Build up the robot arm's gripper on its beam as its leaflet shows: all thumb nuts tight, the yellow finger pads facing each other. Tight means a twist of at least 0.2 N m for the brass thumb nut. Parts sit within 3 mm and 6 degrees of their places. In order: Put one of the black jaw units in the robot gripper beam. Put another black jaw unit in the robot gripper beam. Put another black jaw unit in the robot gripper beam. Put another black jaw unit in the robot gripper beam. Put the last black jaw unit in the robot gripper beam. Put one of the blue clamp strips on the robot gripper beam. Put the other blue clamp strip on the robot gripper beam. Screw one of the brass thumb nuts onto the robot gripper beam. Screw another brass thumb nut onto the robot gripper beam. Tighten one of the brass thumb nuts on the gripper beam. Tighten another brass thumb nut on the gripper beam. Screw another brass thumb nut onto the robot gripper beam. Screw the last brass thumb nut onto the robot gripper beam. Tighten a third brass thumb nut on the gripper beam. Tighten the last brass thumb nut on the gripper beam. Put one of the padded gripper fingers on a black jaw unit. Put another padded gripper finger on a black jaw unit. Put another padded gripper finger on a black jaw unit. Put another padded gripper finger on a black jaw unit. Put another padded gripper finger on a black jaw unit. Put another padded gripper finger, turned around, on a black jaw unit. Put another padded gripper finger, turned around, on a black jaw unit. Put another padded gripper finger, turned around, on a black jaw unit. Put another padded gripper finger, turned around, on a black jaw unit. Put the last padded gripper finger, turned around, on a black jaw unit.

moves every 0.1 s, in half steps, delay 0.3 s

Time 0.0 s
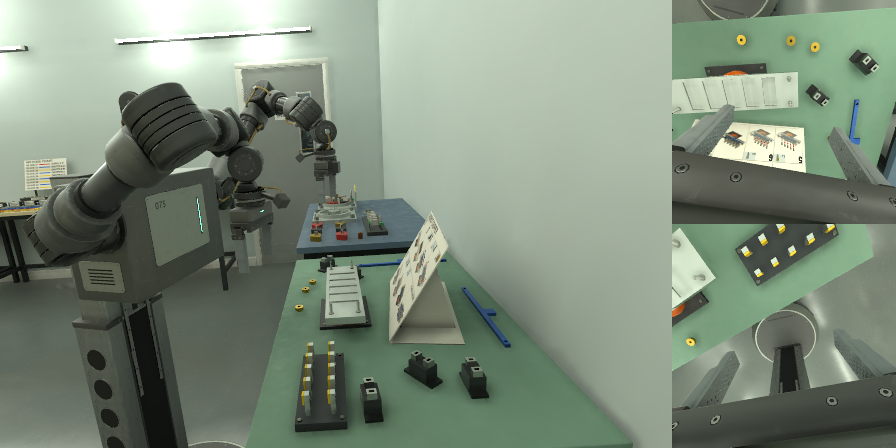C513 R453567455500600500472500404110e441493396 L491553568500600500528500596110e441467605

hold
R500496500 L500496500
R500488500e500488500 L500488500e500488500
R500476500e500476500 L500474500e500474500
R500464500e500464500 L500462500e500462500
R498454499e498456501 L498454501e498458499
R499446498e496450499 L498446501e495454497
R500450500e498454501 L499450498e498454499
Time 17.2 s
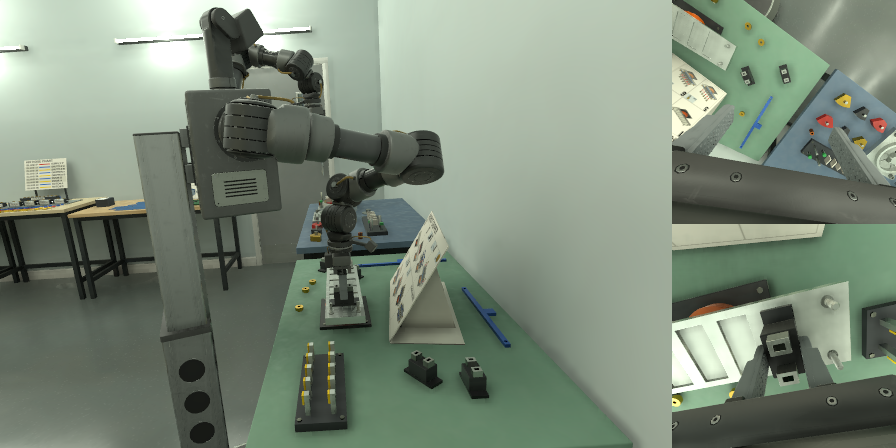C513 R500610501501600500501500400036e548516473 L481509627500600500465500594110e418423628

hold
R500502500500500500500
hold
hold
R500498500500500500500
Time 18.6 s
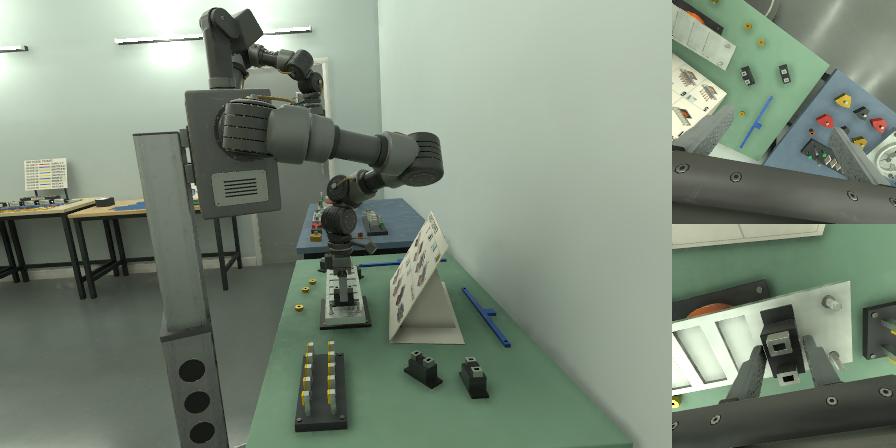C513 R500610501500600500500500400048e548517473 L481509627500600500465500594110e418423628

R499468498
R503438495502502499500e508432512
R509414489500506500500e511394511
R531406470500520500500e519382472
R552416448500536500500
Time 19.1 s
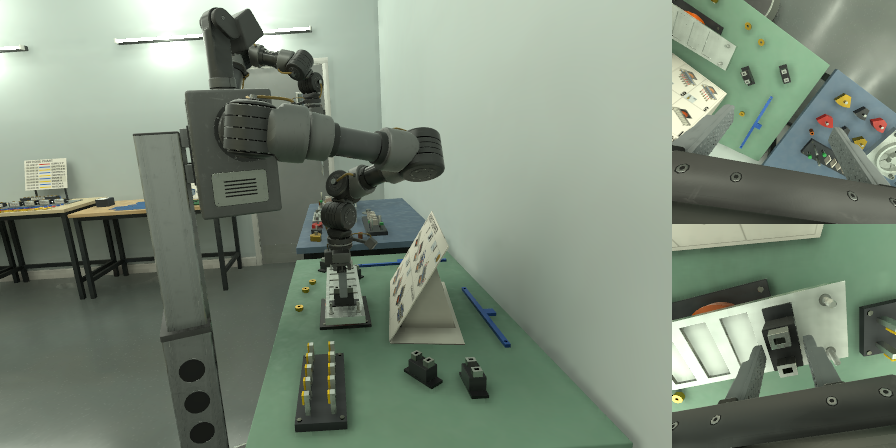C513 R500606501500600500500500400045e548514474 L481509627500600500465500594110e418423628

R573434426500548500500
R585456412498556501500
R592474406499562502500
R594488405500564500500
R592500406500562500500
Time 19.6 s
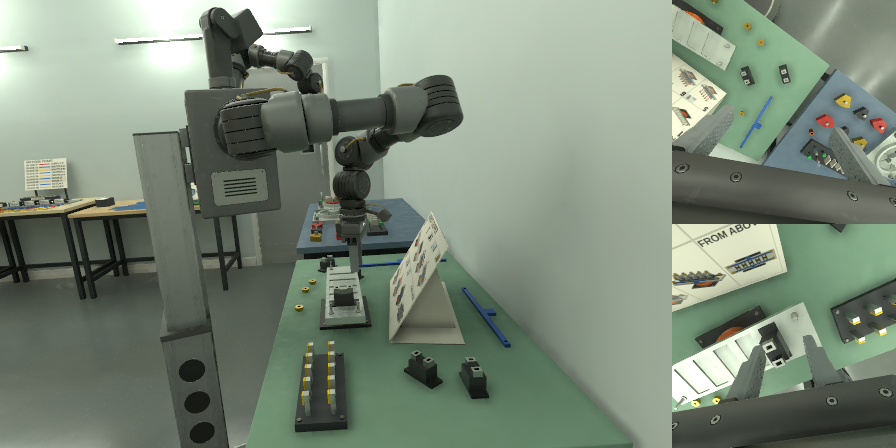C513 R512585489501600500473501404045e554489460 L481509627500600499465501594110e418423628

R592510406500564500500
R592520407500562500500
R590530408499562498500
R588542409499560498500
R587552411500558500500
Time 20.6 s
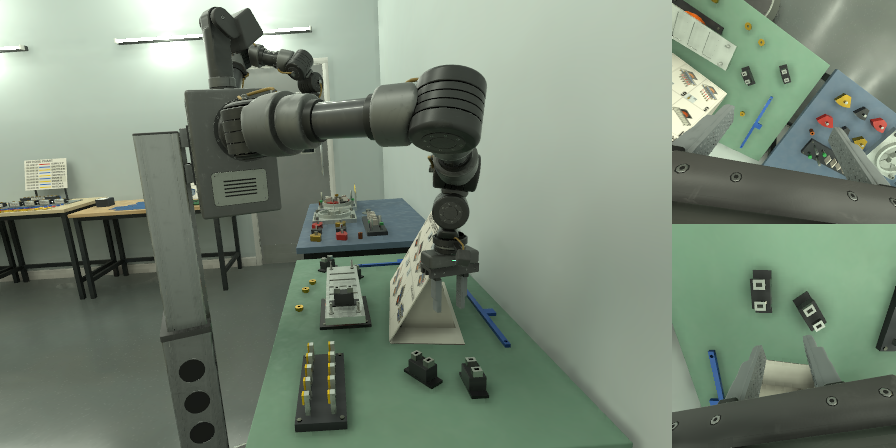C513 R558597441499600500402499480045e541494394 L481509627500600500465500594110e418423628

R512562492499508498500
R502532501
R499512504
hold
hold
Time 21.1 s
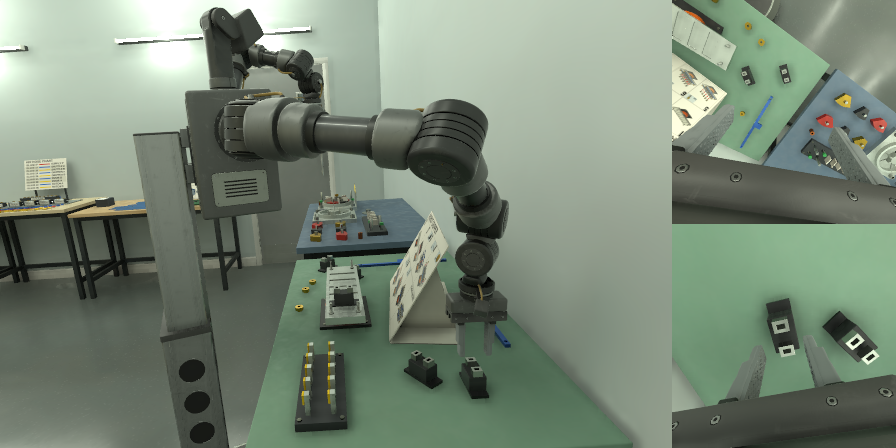C513 R567618433499600500400499500045e541505396 L481509627500600500465500594110e418423628

R500500500
hold
R500504500500500500508
R500512500500502500500
R500528500
R500546500
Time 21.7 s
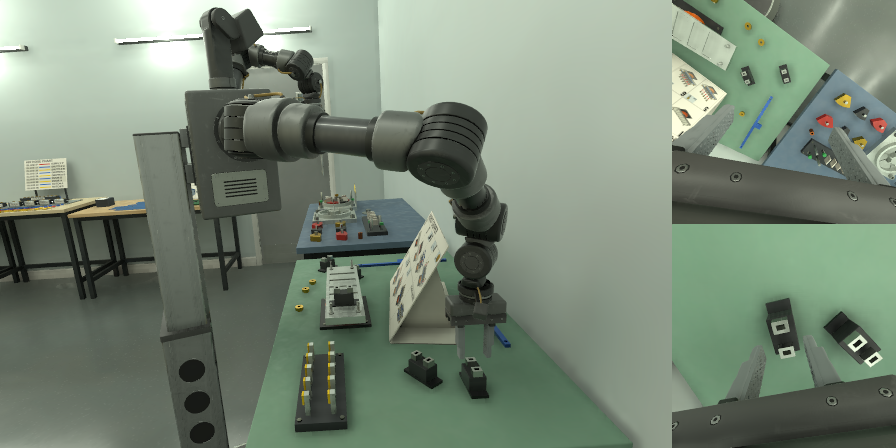C513 R567618433500600500400500500045e542506396 L481509627500600500465500594110e418423628

R500554500e496544509
R500546500
R499528498
R500512500
hold
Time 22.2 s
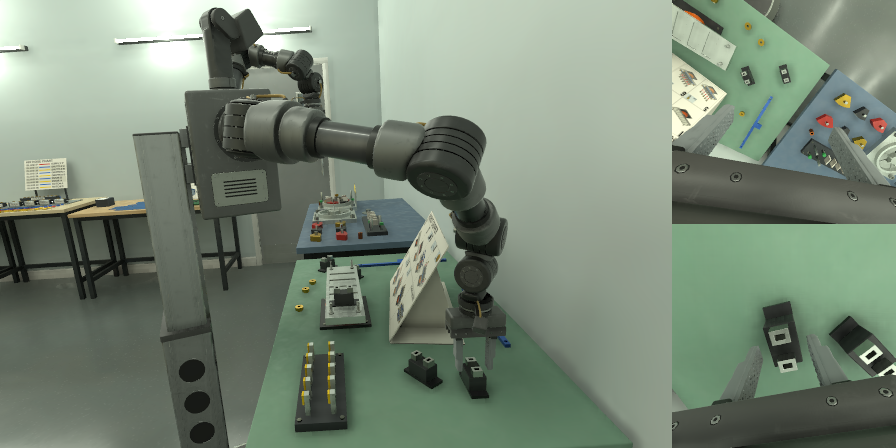C513 R567627433500600500400500501053e542513399 L481509627500600500465501594110e418423628

hold
hold
R500498500502500499460
R500498500502500499460
R499500498500500500460
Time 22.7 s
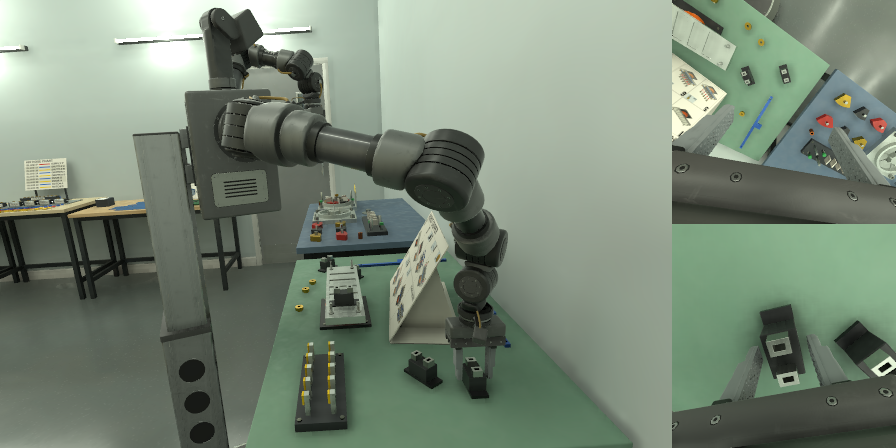C513 R567631433500600500400500501053e542516400 L481509627500600500465500594110e418423627

R500500500
R500500500500500500463
hold
R500492500
R500474500
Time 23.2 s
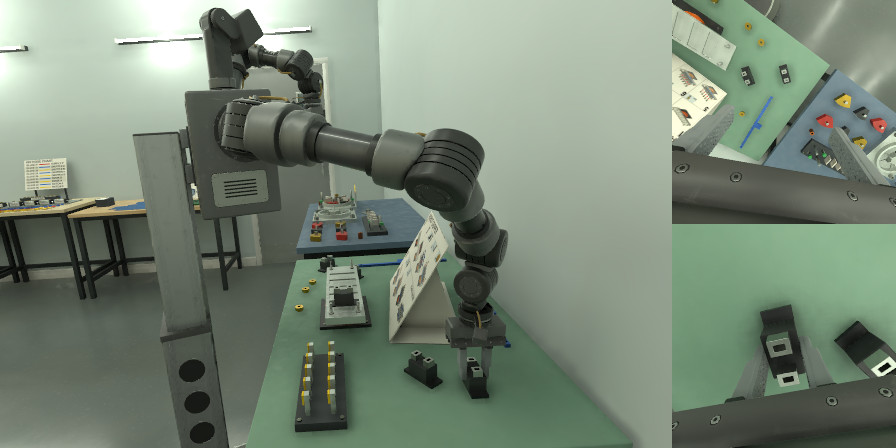C513 R567630433500600500400500501036e541516399 L481509627500600500465500594110e418423627

R499444502
R494406508500496500500
R486378516500490500500
R477366527500484500500
R466370541498478501500
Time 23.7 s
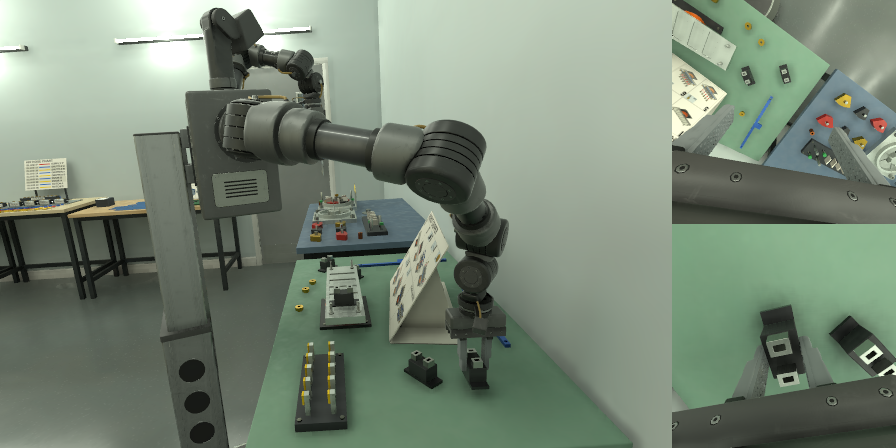C513 R567623433500600501400500501036e541512397 L481509627500600500465500594110e418423627

R457380554498472501500e505432505
R444390568499464502500
R434408581499456502500
R424424592499448502500
R418442600501444502500e539454587
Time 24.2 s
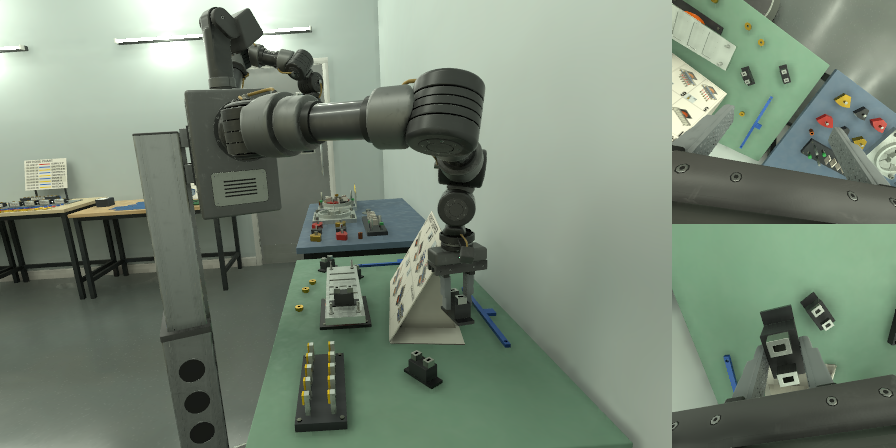C513 R559590443501600500402501482036e540495392 L481508627500600500465500594110e418423628

R413460605500442500500e543446617
R410476608500440500500e542456636
R409490611499438502500e538478651
R409506611499438502500e530500664
R408522609501440502500e517520670
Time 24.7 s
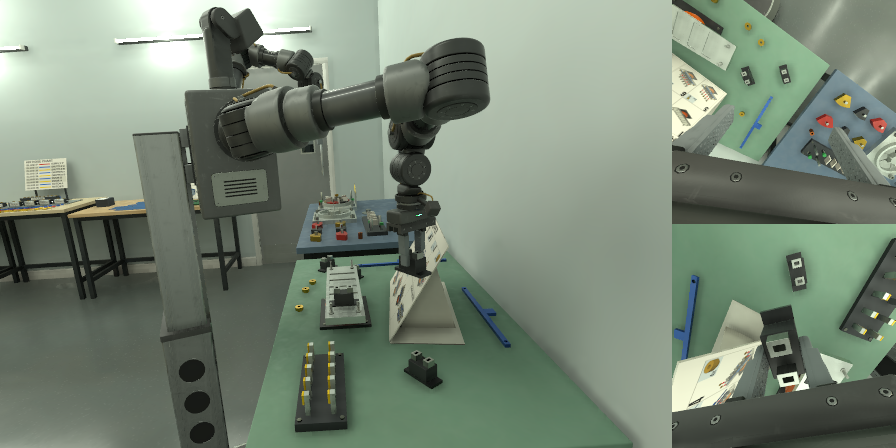C513 R539575467501600500421501439036e548482410 L481509627500600500465500594110e418423628

R411534606501442502500e502532670
R415546603500442500500e489548667
R419560598502446499500e473564655
R425576588502452501500e467578632 Le499502498
R439590571501460502500
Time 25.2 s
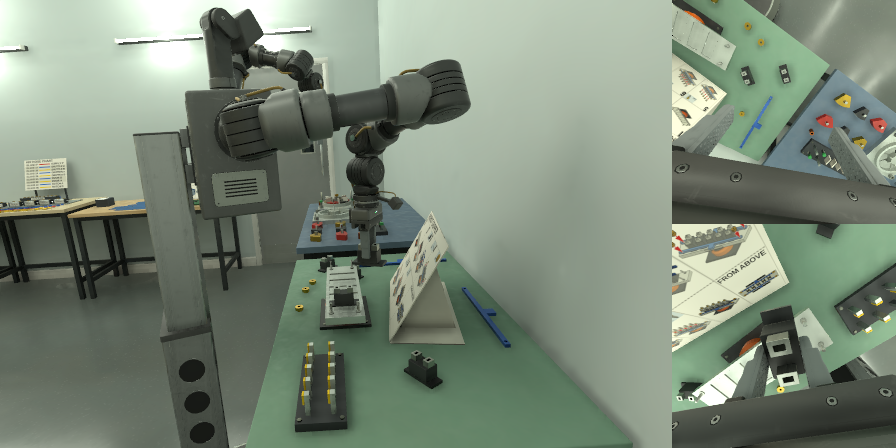C513 R516580495500600499463499407036e554483452 L481509627500600500465500594110e418423628

R456590552500470500500
R477574527502484499500
R492550508502494499500
R502528499
R501516498
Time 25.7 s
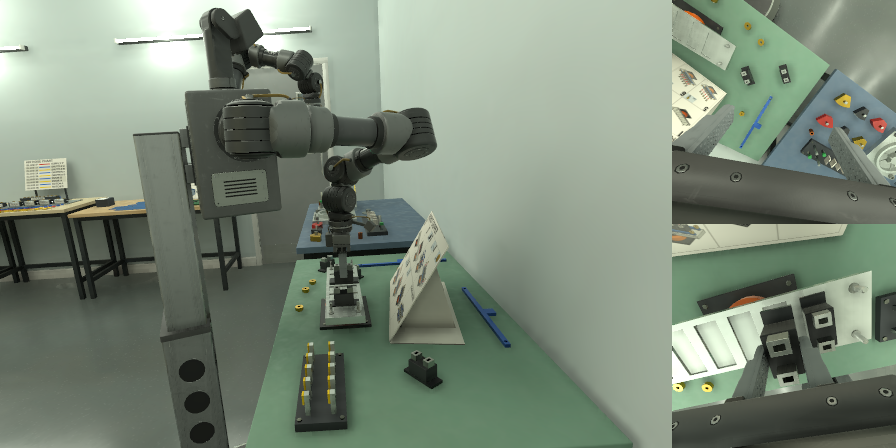C513 R500601515500600499499499400036e546503484 L481509627500600500465501594110e418423627

R500510500500500500500
R500506500
R500502500
hold
hold
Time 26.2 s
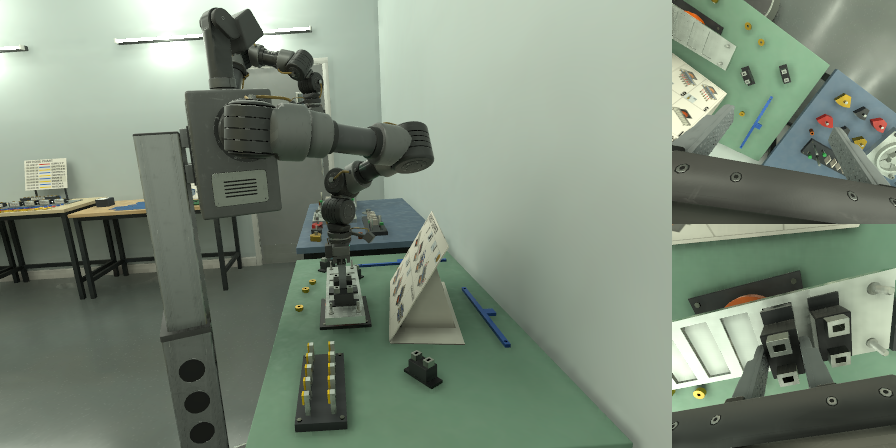C513 R499607515500600500501500400036e544511485 L481509627500600500465500594110e418423627

hold
R499502498
R500506500
R500508500
R502506499
R501506498
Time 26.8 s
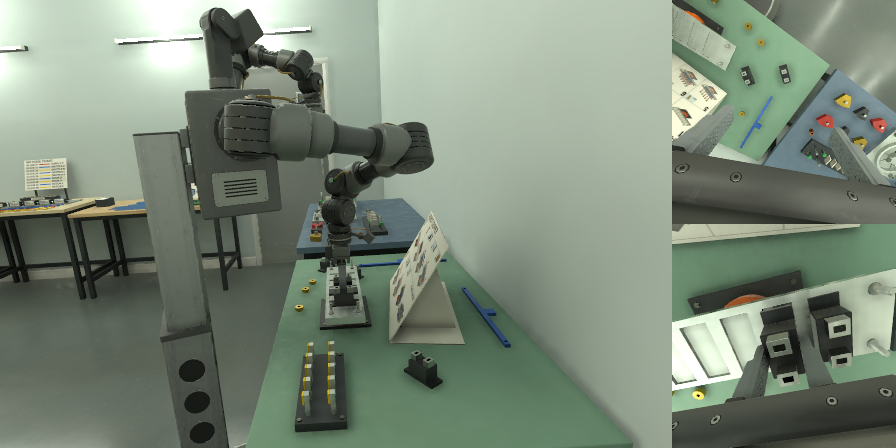C513 R500608515500600500501500400036e544511485 L481509627500600500465500594110e418423627

R499506498
R500508500
R500508500
R500504500
hold
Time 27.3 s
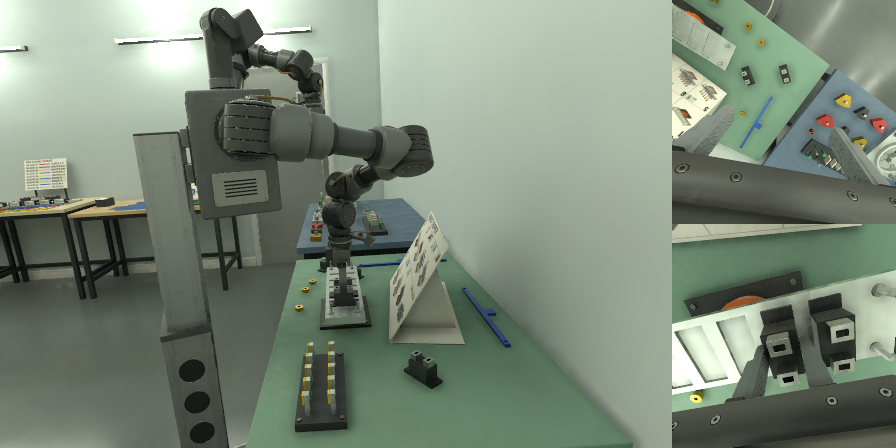C513 R500610515500600500500500400036e544513484 L481509627500600500465500594110e418423627

hold
R500498500
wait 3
R500500500500500500514
R500500500500500500509
hold
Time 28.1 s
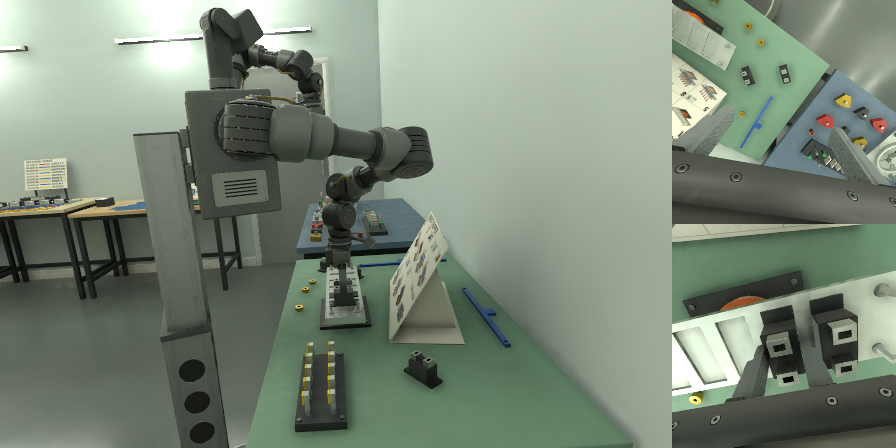C513 R500610515500600500500500400036e544513484 L481509627500600499465500594110e418423627

hold
hold
hold
R499496498
R499484498
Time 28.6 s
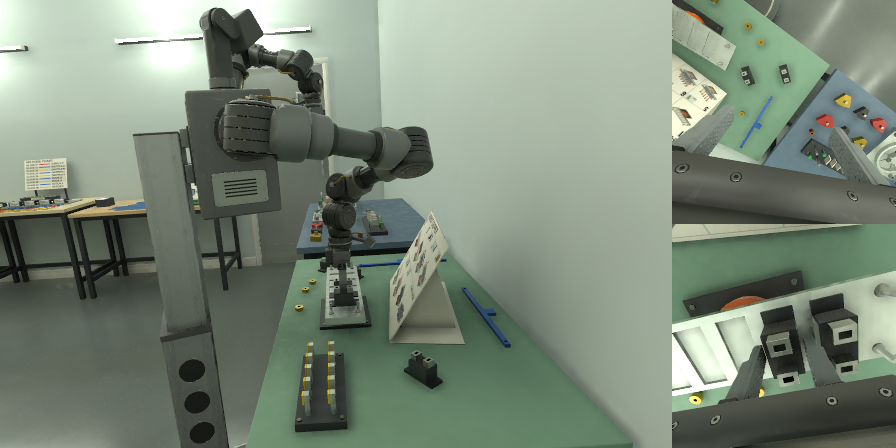C513 R500610515500600500500500400045e544513484 L481509627500600500465500594110e418423627

R499464498
R503436495500502500500
R508416485500506500500
R523418462500514500500
R536436438500524500500
R550460413500534500500
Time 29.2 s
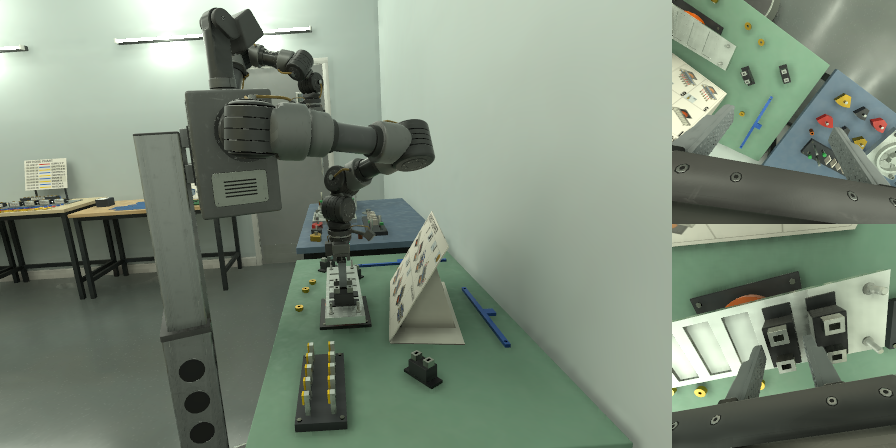C513 R500603515500600500500500400045e545508484 L481509627500600500465500594110e418423627

R562482395500540500500
R566502388498542501500e530494354
R564516388498542501500e519504347
R561528391500542500500e501516342
R561536393500542500500e487522342
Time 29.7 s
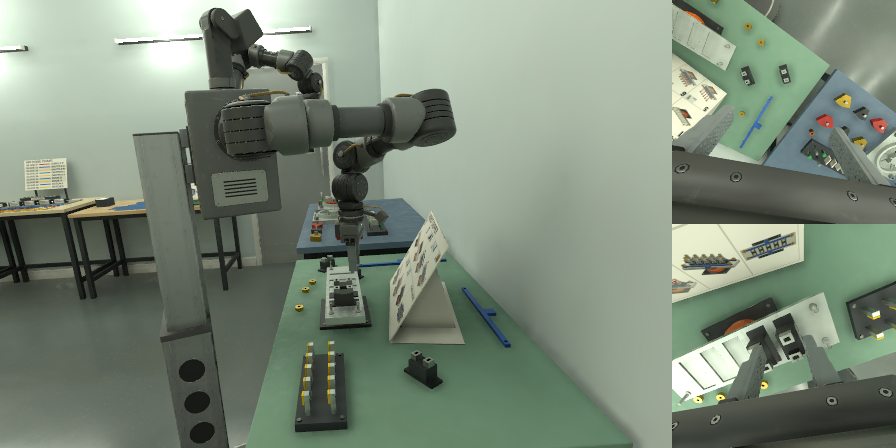C513 R510589498500600501477501403045e553495463 L481509627500600499465501594110e418423627

R560542396500540500500e475526345
R560548396500540500500e464524356
R557556399500540500500
R556562405500538500500
R549568417499532498500
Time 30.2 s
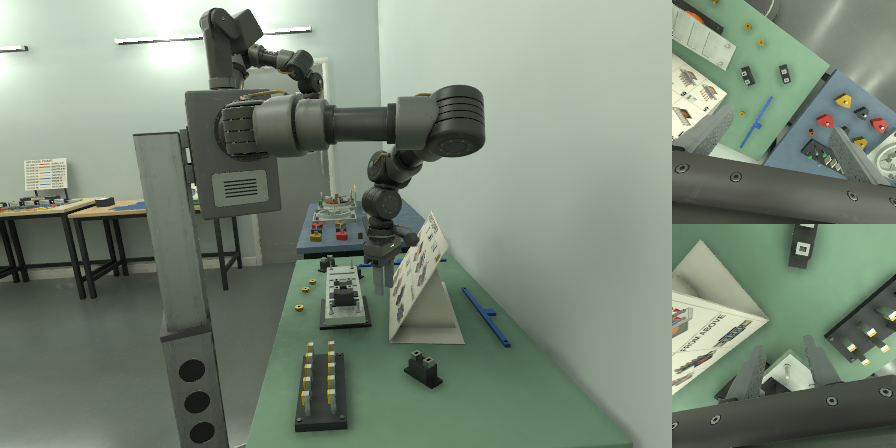C513 R527596469500600500442500418045e553498422 L481509627500600499465501594110e418423627

R541568430499526498500
R525558456500516500500
R513540480500508500500
R505520495
hold
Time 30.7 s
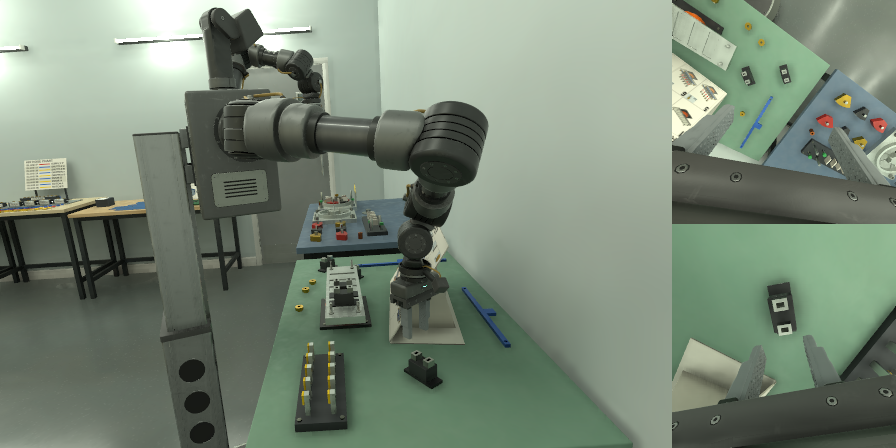C513 R540613446500600500420500440045e542507397 L481509627500600500465501594110e418423627

hold
hold
R500510500499502498508
R500524500
R500542500
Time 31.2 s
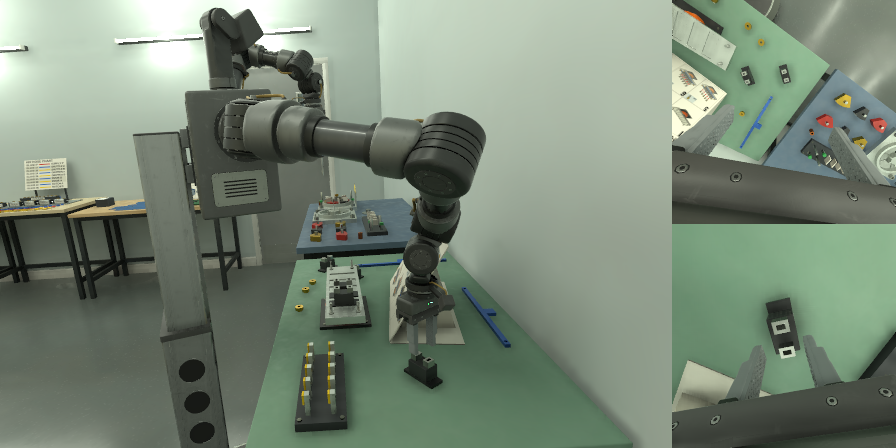C513 R542618443500600500418500443045e541510395 L481509627500600500465500594110e418423627

R500554500
R498548501
R500532500
R500514500502500499500
hold
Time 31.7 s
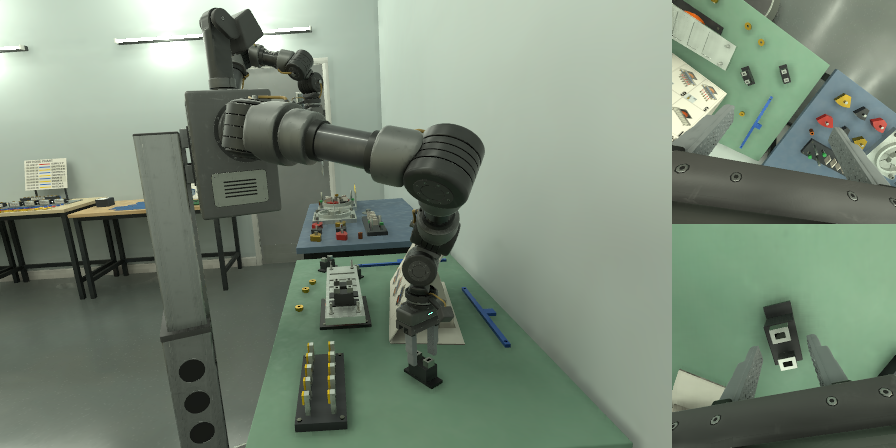C513 R542626443500600500417500444053e541515397 L481509627500600500465500594110e418423627

R500500500
Re504496505
hold
hold
R498500501500500500460
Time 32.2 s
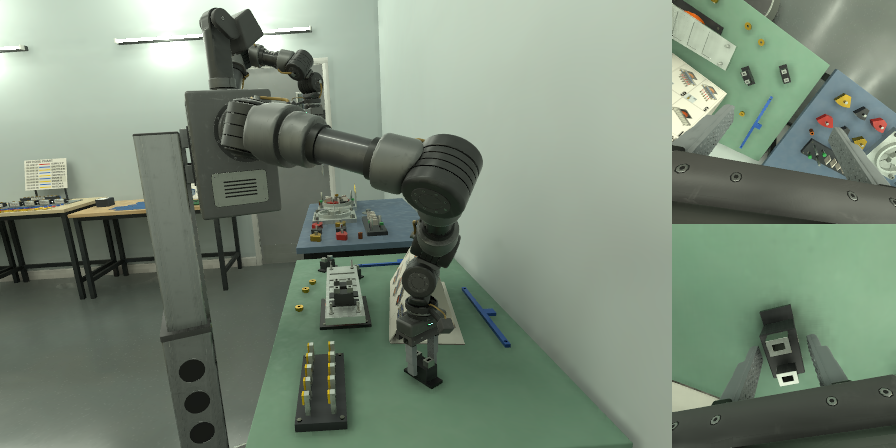C513 R542630443500600500417500444053e540518398 L481509627500600500465500594110e418423627

R498500499500500500460
R499500498500500500460
R500500500500500500464
R500496500
R499480502
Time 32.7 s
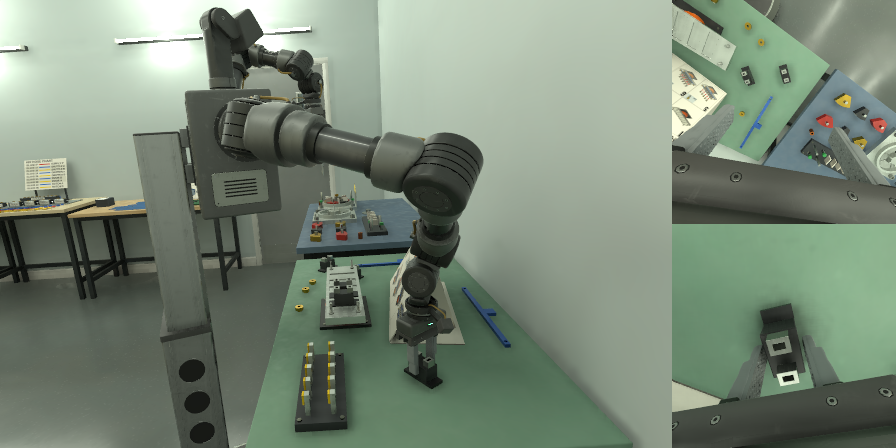C513 R542631443500600500417501443036e541517399 L481509627500600500465500594110e418423627

R498458507500498500500
R487430529500492500500
R475406551500484500500
R463402575498476501500
R455412592498470501500e548454588
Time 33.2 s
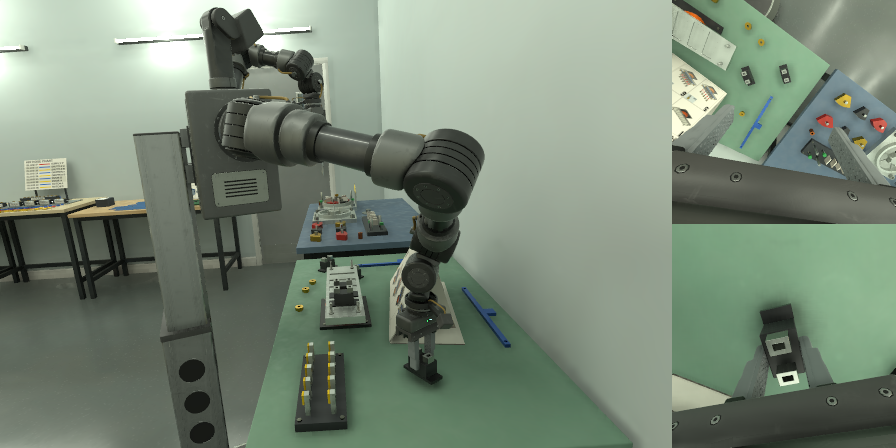C513 R541627444500600500418501443036e541515398 L481509627500600500465500594110e418423627

R450424603498466501500e552458616
R447432608500464500500e544462633
R447442613500464500500e536468644
R443448616500462500500e524470657
R440458619498462501500e511474665
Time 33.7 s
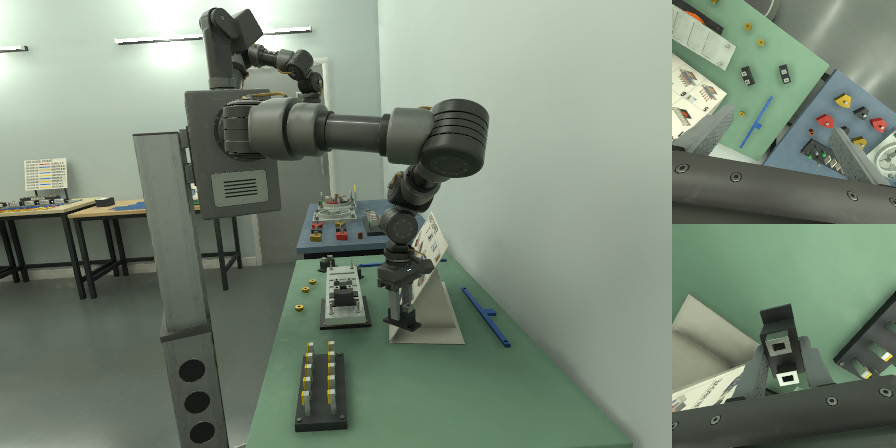C513 R532604463501600500432501427036e550503414 L481509627500600500465500594110e418423627

R440466619498462501500e498478661
R439476623501460502500e481480655
R439486621501460502500
R441498621500460500500
R439518617502462499500
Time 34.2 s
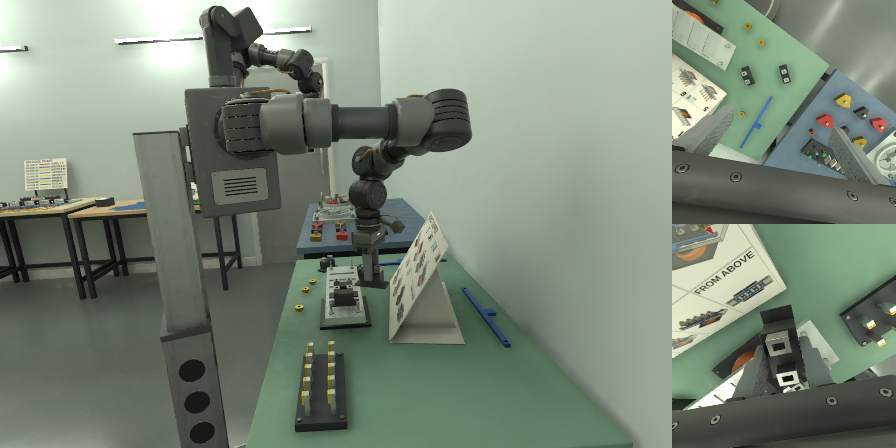C513 R517592493500600500460500408036e555496454 L481509627500600500465500594110e418422628

R449542600502468499500
R463560575502474499500
R479562543
R494552516502494499500
R501534502
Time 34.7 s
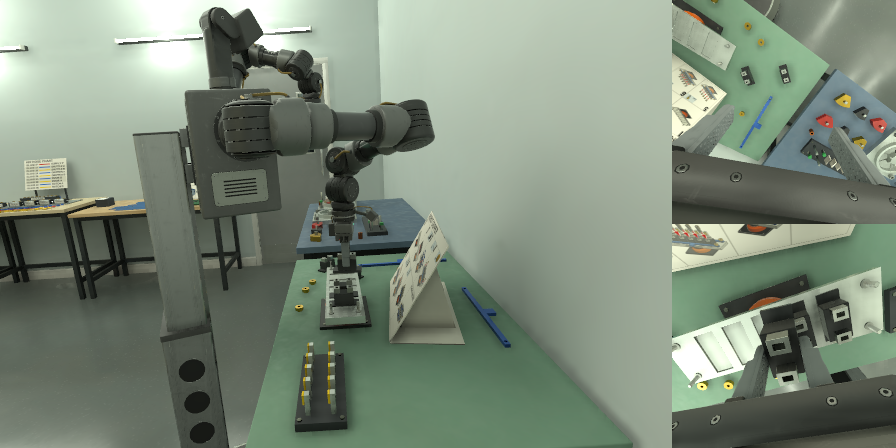C513 R502594523500600500493500400036e544499488 L481509627500600500465500594110e418423627

R501518498
R499510498
R500508500
R500504500
hold
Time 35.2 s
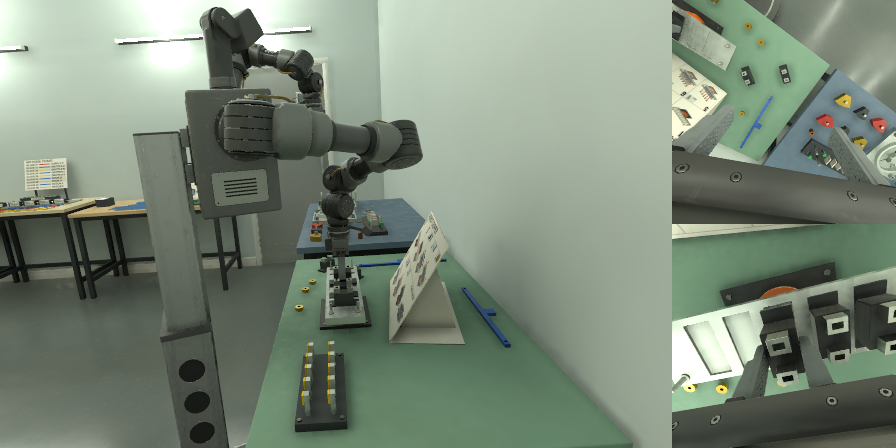C513 R499606529500600500501500400036e540509494 L481509627500600500465500594110e418423628

hold
hold
hold
hold
R500502500499500502500
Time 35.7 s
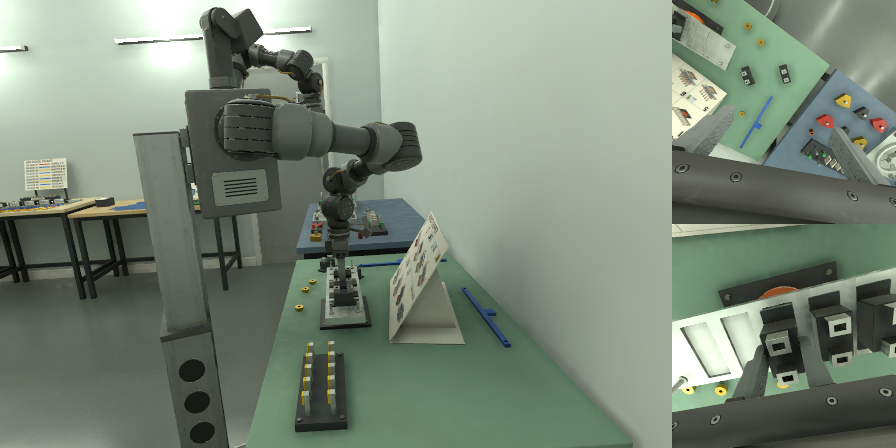C513 R499607529500600500500500400036e540510494 L481509627500600500465500594110e418423628

R499506498
R499508498
R499506498
R500506500
R498508501
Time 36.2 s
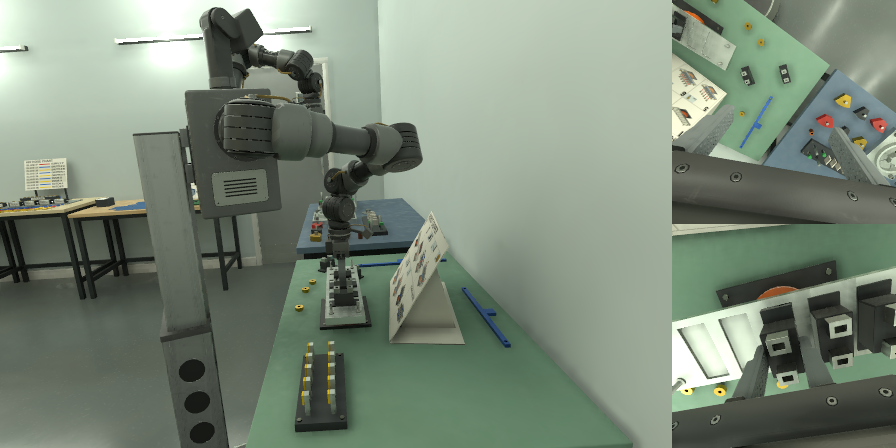C513 R499608529499600500500500400036e540511493 L481509627500600500465501594110e418423628

R498508501
R500506500
R500502500
hold
hold
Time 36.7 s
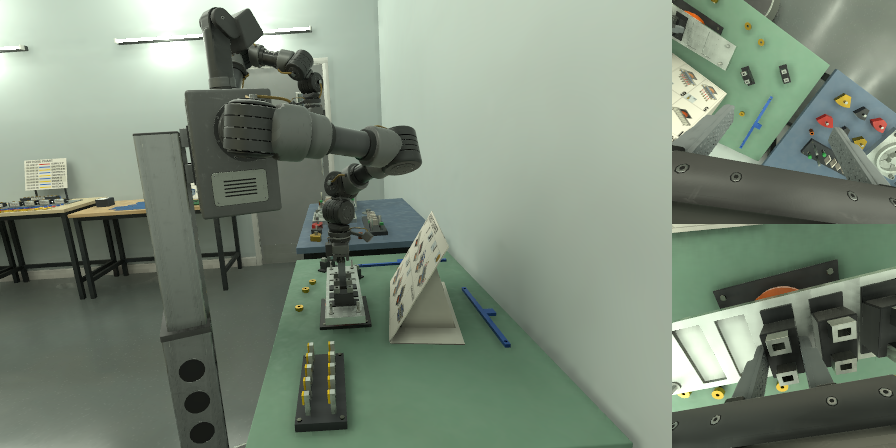C513 R499610529499600500500500400036e539512493 L481509627500600500465500594110e418423628

R500502500500500500514
R500502500500500500509
hold
hold
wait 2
R499490498
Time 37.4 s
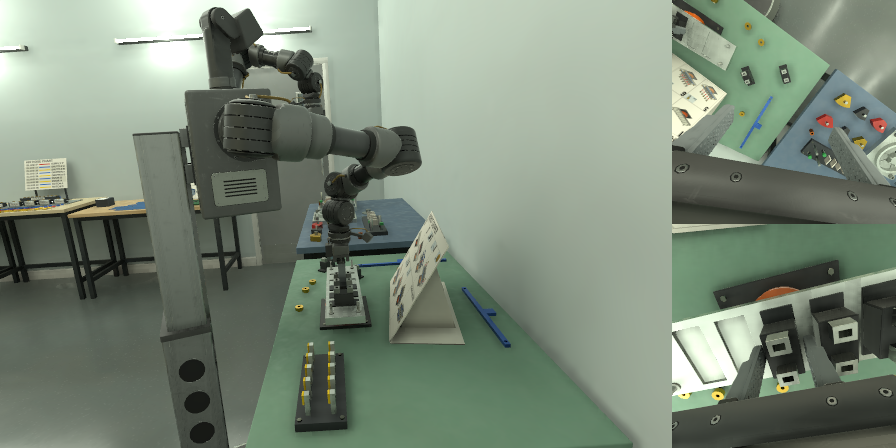C513 R499611529500600500500500400045e539513493 L481509627500600500465500594110e418423628

R499472498
R503440497500504500500
R510406491500508500500
R523388477500520500500e526396474
R539386456498534501500e528376453
R555394439498548501500e534384422
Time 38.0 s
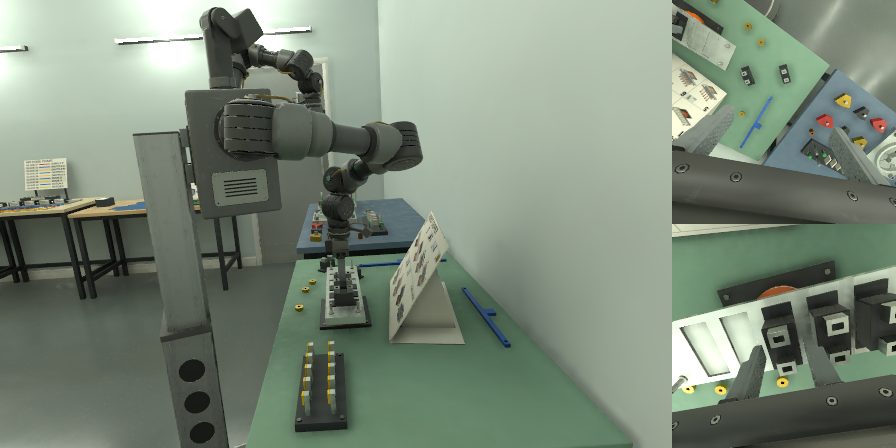C513 R499605529500600500499500400045e540508493 L481509627500600500465500594110e418423628

R567404427500560500500e535406397
R575416419500566500500e534424376
R579424413500570500500e526434364
R581432413498572501500e518442358
R583436410498574501500e505452357
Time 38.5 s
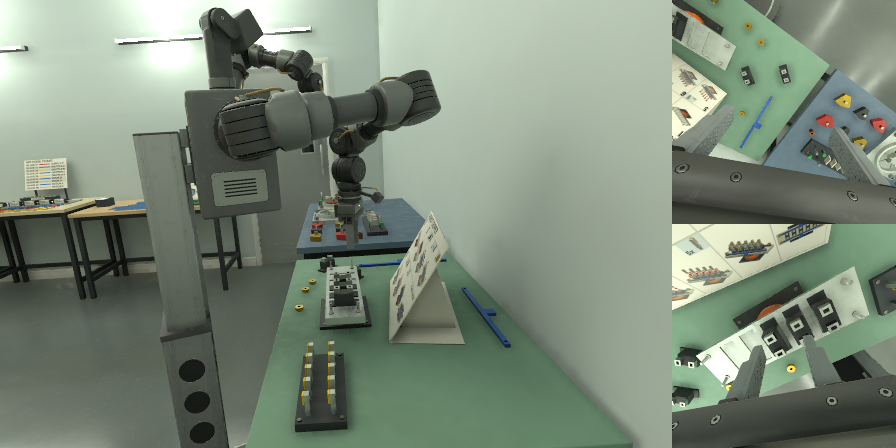C513 R510577517500600500467500406045e548481478 L481509627500600499465501594110e418423628

R584440408498576501500e492452361
R584446408500576500500e478446369
R581450413500572500500e472456385
R577458418499568498500e474476399
R563468435498556499500
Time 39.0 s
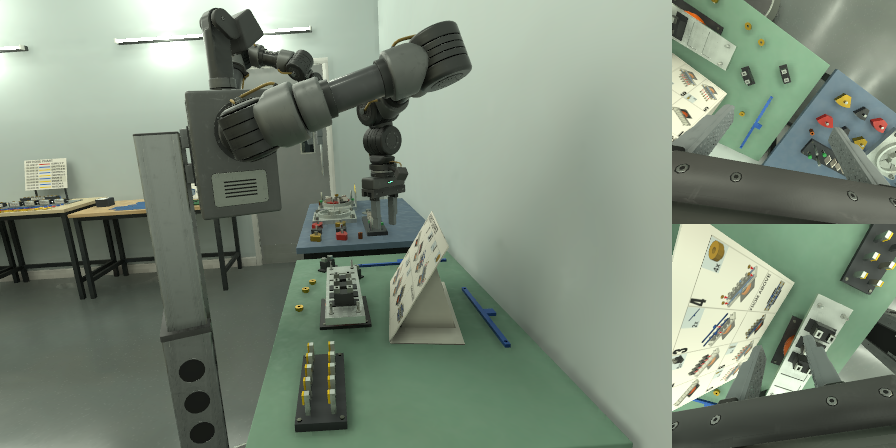C513 R532559494500600500416500446045e551466441 L481509627500600499465501594110e418423627

R544480456498538501500
R525488476498520501500
hold
hold
R498500501499500498500
